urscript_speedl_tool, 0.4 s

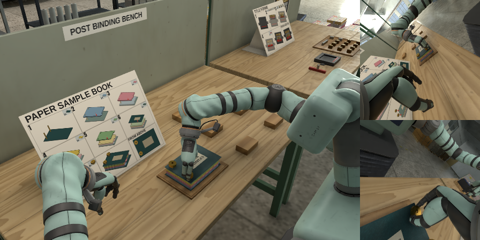R 35 650 685, 0 100 0, -23 0 -97, 12, tips 12 21 105, 13 54 106, 6 36 62. L -173 582 511, 0 100 1, -44 1 -90, 29, tips 12 -11 105, 13 -67 105, 5 -37 62. Base. Camera 711, 1 55 84, 100 -1 0

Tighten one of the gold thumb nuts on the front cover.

speedl(in_tool([-0.001, -0.003, 0.001, 0.01, 0.00, 1.87]), a=5) # right
rq_move(255) # right
set_thumb([0.001, 0.017, -0.004]) # right
set_index([0.001, -0.015, -0.005]) # right
set_middle([0.000, 0.000, -0.010]) # right
speedl(in_tool([0.001, -0.001, -0.001, 0.00, 0.00, 0.00]), a=5) # left
rq_move(164) # left
set_thumb([0.000, 0.000, 0.000]) # left
set_index([0.000, 0.000, 0.000]) # left
set_middle([0.000, 0.000, 0.000]) # left
set_base([0.000, 0.000, 0.000])
